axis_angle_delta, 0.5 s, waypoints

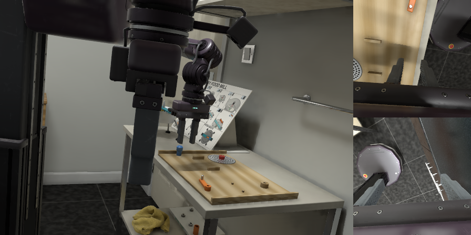R 212 -403 250, 0 0 -100, 0 -100 0, 110. L 320 241 108, 0 0 -100, -91 -41 0, 32. Base. Camera 222 -759 360, 6 98 -18, 99 -3 13

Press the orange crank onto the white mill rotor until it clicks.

right position: 0.0 -0.1 0.0
left position: 6.6 -14.6 -4.0; rotation: 0.00 -0.04 -1.00 12.6
base: 0.0 0.0 0.0
